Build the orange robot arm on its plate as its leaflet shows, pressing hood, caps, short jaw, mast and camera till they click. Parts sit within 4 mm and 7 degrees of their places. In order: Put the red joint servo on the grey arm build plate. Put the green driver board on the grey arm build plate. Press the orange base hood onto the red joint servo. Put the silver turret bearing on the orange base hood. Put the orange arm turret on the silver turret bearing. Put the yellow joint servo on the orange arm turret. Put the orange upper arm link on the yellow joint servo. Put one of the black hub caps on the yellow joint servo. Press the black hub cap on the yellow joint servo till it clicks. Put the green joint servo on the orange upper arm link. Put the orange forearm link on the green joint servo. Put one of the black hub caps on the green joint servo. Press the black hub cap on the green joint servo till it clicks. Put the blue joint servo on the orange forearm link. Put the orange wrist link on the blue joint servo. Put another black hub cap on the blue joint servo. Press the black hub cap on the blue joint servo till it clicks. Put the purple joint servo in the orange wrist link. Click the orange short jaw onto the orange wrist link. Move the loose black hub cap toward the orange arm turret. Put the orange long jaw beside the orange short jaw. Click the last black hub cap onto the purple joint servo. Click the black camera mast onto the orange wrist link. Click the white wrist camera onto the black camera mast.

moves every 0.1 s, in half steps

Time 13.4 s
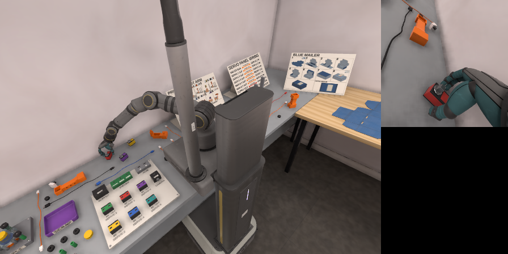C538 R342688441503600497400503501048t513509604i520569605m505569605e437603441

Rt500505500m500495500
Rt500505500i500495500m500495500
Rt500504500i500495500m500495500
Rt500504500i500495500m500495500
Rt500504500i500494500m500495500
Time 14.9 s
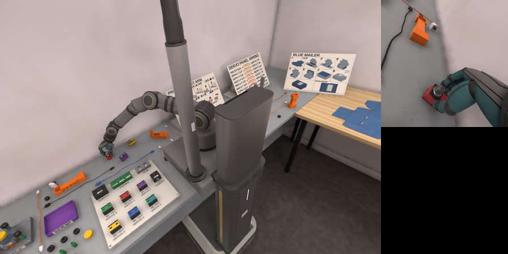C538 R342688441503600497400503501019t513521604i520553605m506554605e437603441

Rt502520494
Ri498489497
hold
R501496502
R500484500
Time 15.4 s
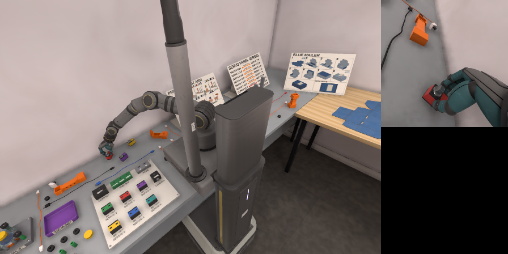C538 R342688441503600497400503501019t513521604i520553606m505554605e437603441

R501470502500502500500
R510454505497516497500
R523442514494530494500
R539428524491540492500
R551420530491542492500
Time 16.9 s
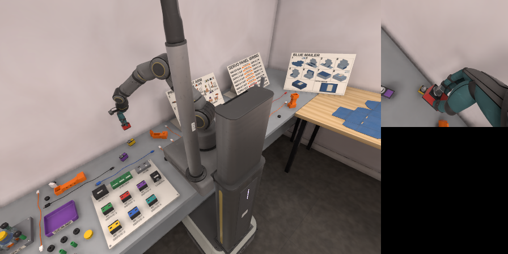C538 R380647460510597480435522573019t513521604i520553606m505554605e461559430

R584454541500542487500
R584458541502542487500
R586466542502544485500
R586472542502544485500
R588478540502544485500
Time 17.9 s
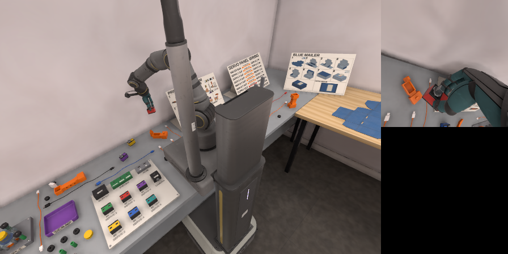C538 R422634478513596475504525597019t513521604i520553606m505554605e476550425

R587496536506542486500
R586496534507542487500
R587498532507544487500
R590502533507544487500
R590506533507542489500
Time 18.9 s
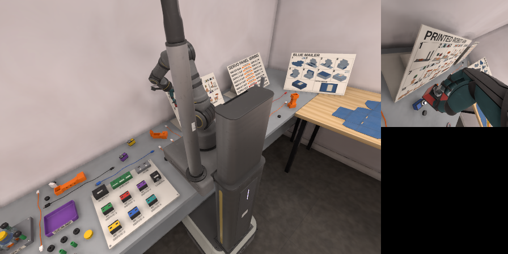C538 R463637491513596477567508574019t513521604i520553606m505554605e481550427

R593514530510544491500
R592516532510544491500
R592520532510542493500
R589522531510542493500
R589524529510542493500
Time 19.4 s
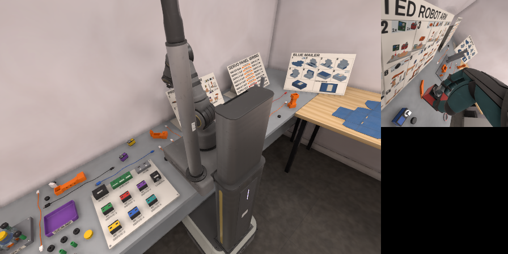C538 R481641497512597480586500550019t513521604i520553606m505554605e479551432

R590524527510542493500
R594524527510542493500
R596524525511542495500
R596526527513544494500
R598526526513544496500
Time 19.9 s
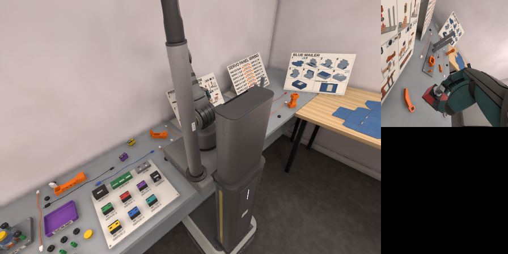C538 R504647503511598484599492515019t513521604i520553606m505554605e477556442

R598526526511542496500
R598524526511542496500
R594526525511542496500
R594526525511544496500
R591530524512542498500
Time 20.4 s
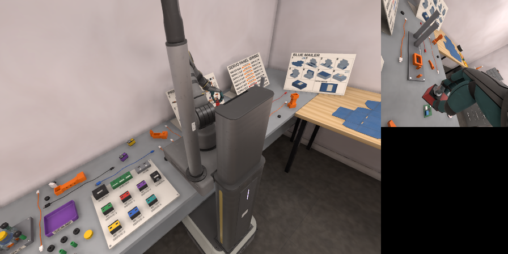C538 R524653508509599489598490484019t513521604i520553606m505554605e478564455

R593530524513542500500
R591528522513542500500
R591526522511544501500
R588524521511544501500
R586524520511542503500
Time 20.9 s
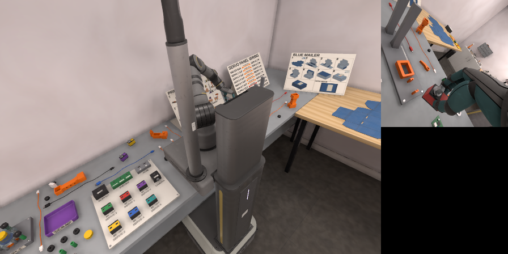C538 R546660514505600496585493447019t513521604i520553606m505554605e487575468

R579518519511542503500
R574514517512542505500
R564510516512542505500
R552508511510540505500
R531506507508528504500
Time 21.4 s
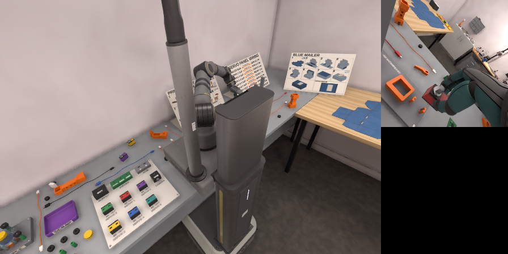C538 R561663517501600503563501423019t513522604i520553606m505554605e502587474

hold
hold
hold
hold
hold
B500495500
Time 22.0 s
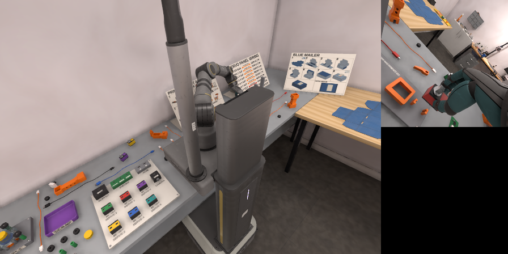C538 R561664518501600504561503421019t513522604i520553606m505554605e504589475

B500483500
B500469500
B501462500
B501466500
R498498501 B500479500
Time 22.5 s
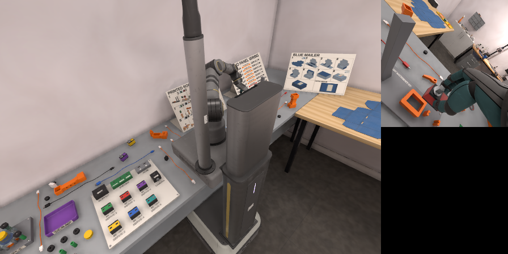C538 R573664527501600504561503421019t513522604i520553606m505554605e515589484

hold
hold
hold
hold
hold
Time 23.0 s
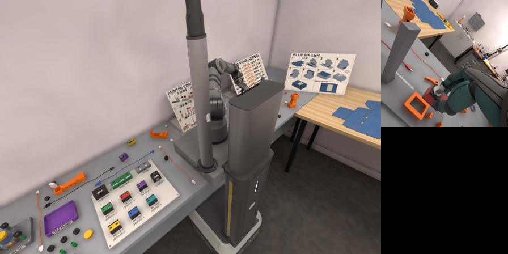C538 R574664527501600504561503421019t513521604i520553606m505554605e516589485

hold
R501532496
R504562492499502498500
R502578493
R499564498
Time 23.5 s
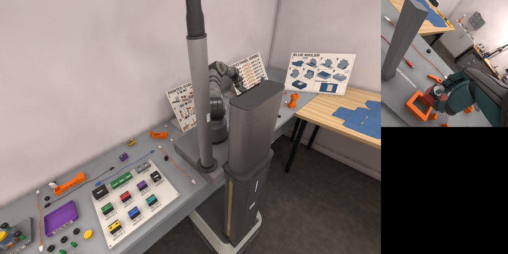C538 R574670527501600504560502420019t513522604i520553606m505554605e517594486

R498548501
R496534499501500502500
R497520499
hold
hold
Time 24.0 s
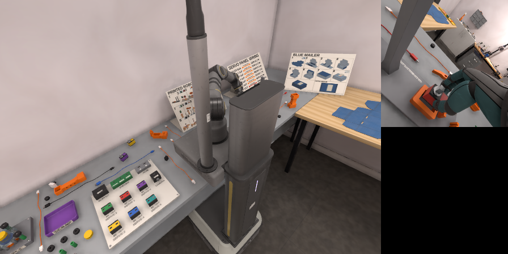C538 R574680526501600504560502420019t513521604i520553606m505554605e518598487

R498498501
hold
hold
hold
hold
R497500499
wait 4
R500502500499500498500
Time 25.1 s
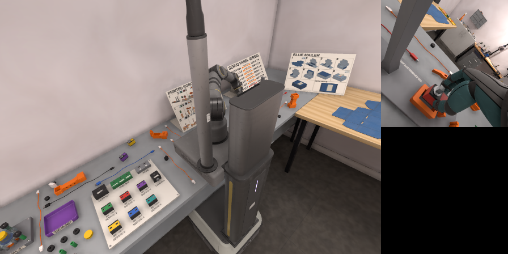C538 R573680526501600504560502420019t513521604i520553606m505554605e518598487

R498504501
R499506503499500496500
R499506503499500496500
hold
hold
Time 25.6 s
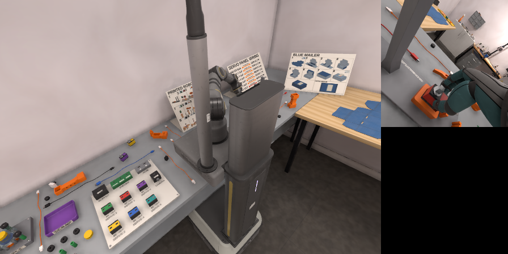C538 R573681527503600503560500420019t513521604i520553606m505554605e517599488

R500500500i498488496m500490496
R500502500
R500504500
R500504500
R500506500
R498506501
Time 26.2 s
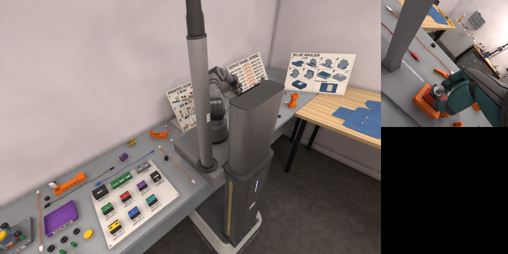C538 R574682527503600503560500420019t513521604i520553606m505553605e517600488

R498508501
R498510501
R501514502
R501498502
hold
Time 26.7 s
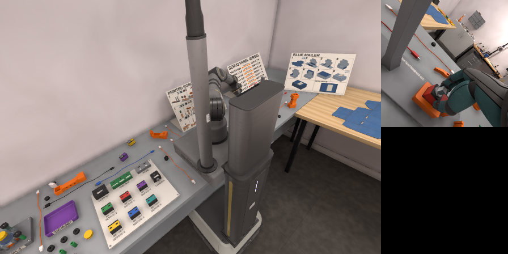C538 R573683526503600503560500420019t513521604i519553605m505553605e517601488

hold
hold
hold
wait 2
R500498500
R500500500
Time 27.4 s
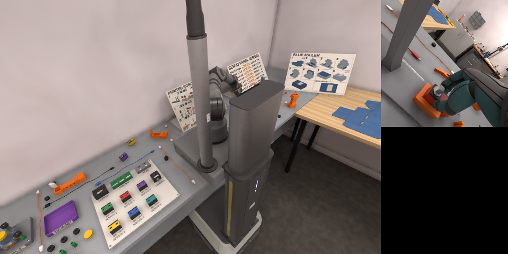C538 R574683527503600503560500420019t513521604i520553606m505553605e517601488

R500504500
R500510500
R499512498
R499512498
R499510498
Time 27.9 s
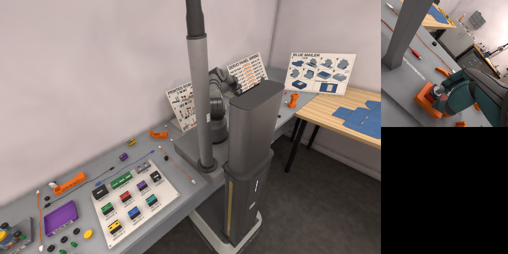C538 R574685526503600503560500420019t513521604i520553606m505553605e518602488

R500508500
R500506500
hold
hold
hold
R498498501t502515496i499491497m500493497
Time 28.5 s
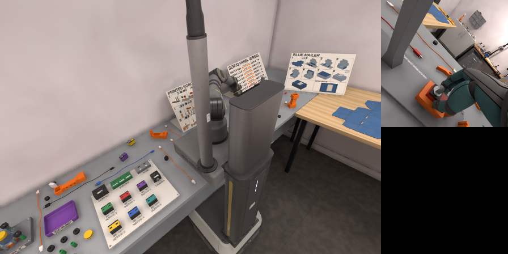C538 R574686526503600503560500420019t513521604i520553606m505553605e518603488

R498494501t501505499i500497499m500498499
R498482501t500499500i500501500m500501500
R498466501t500499500i500501500m500501500
R498458501t500499500i500502500m500502500
R498458501t500498500i500502500m500502500
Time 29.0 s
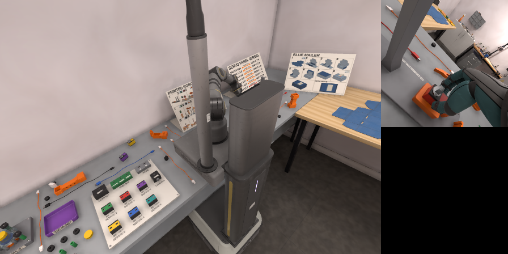C538 R573683527503600503560500420023t513519605i520555606m506555605e517600488

R500472500t500495500i499507500m500507500
Rt499494500i500509500m500509500
Rt499496500
Rt500499500
hold
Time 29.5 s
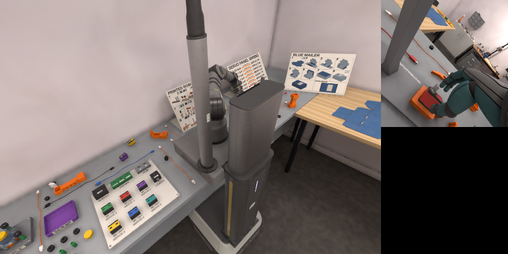C538 R573678527503600503560500420038t513514605i520564606m506564605e517598487

hold
R506492500506488498500t500496500i500504500m500504500
R515486502511474496500t500491500i500509500m500509500
R521482502516462497500t500489500i500511500m500511500
R523486501516460497500
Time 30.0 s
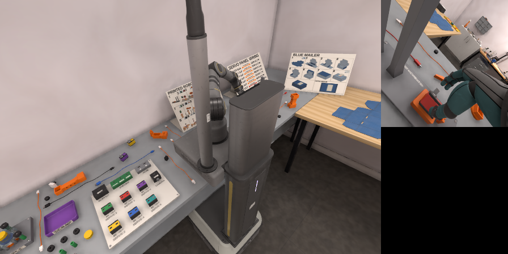C538 R576677527504600509570504429053t513507605i520572606m506572606e514592486

R521490500516460497500
R518494498516460497500
R516496497516460497500
R514498498516460497500
R511498496516460497500
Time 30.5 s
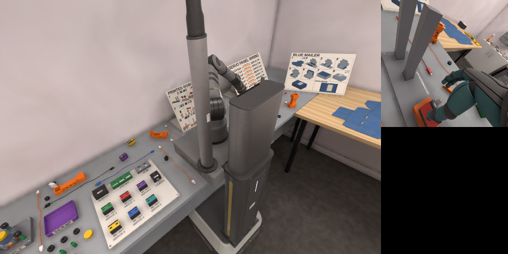C538 R581675527501598522589510455061t513502605i520576606m506576605e512582482

R509498495516460497500
R506498494516460497500
R503498495516460497500
R500500494516460497500
R500500492515460500500
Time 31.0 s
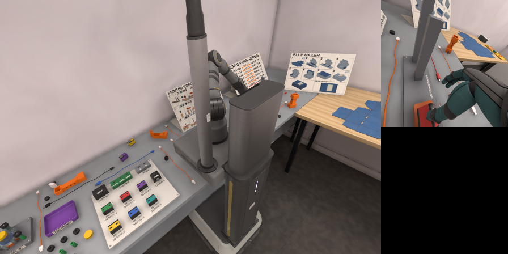C538 R582675527495595532598511483061t513502605i520576606m506576605e513575478

R497498490515460500500
R497496490515460500500
R495496491514460498500
R495498489514460498500
R493498490515460500500e542488479
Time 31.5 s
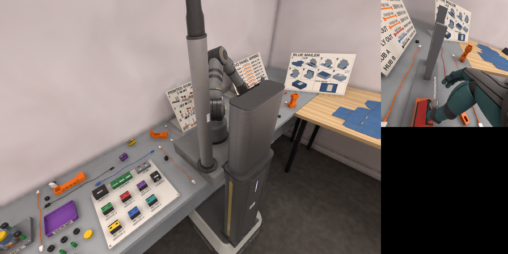C538 R581675525483590539598509519061t513502605i520576606m506576605e520570473

R493498490515458500500
R491498492515458502500
R491498492515458502500
R493498492515460502500
R494500494513462500500
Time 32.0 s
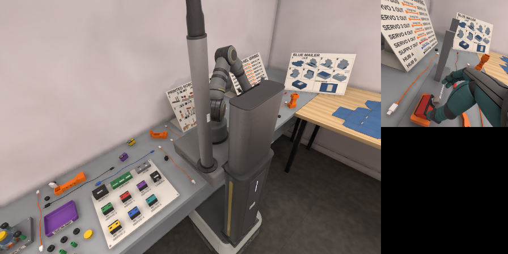C538 R579674524471586542588506548061t513502605i520576606m506576605e530569469

R494502495508474500500
hold
hold
hold
R495522506
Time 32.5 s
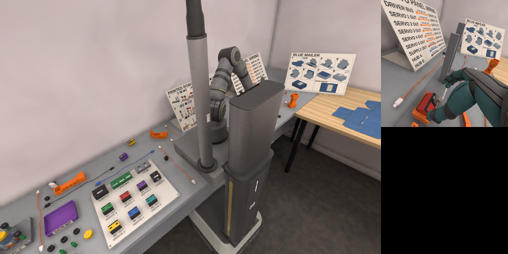C538 R579675523466584542580503560061t513502605i520576606m506576605e533570468

R488544510500498500500
R487550512
R489540512
R492528509
R494524506
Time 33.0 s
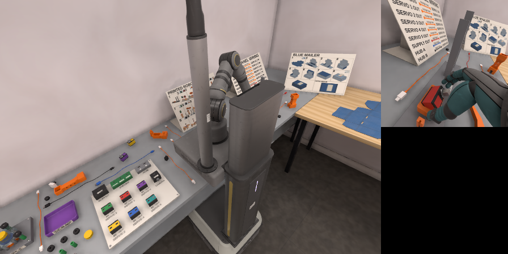C538 R577684525465584541579503561061t513502605i520576606m506576605e535577473

R495516506
R497508503
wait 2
Rt500502500i500499500m500497500
Rt500505500i500497500m500495500
hold
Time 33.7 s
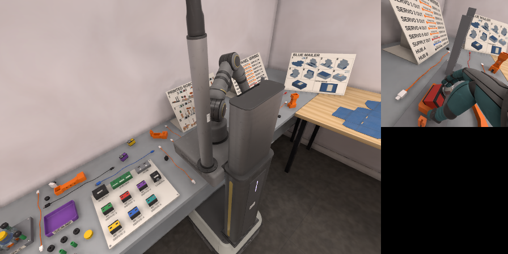C538 R576686526465584541579503561058t513504605i520575606m506574605e535579474

Rt500504500i500497500m500495500
Rt500504500i500497500m500495500
Rt500504500i500497500m500495500
Rt500504500i500496500m500495500
Rt500504500i500496500m500499500
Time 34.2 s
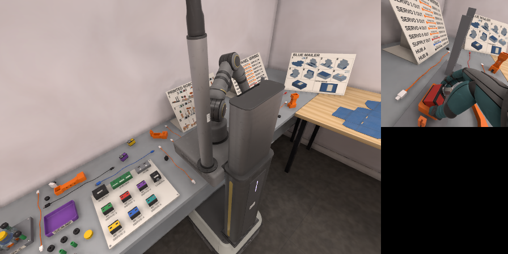C538 R576686526465584541579503561046t513510605i520570606m506568606e535579474

Rt500504500i500496500
Rt500504500i500495500
Rt500499500i500500499
Rt500507499i500497499m500495499
Rt501515498i499493499m499491498
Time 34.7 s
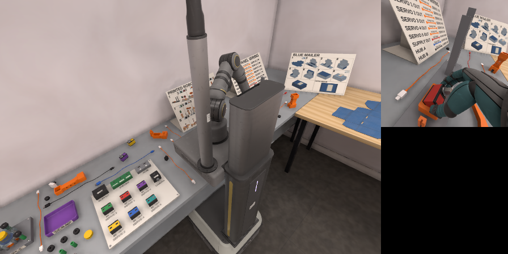C538 R576686526465584541579503561043t513512605i520568605m506568606e535579474

Rt501521496i499490499m499489497
hold
Rt501521495i499489498m500488497
R500496500
R500486500
R500472500498500501500i499489499
R495462506490500495500
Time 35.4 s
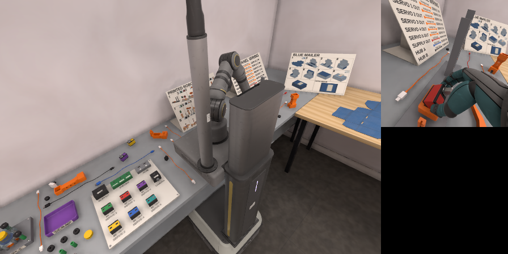C538 R576684525465584541579503561040t513514604i520566605m506566605e534577473

R490460509480500489500
R486464515470498484500
R485470519467498481500
R486478523464498478500
R488484523465498475500
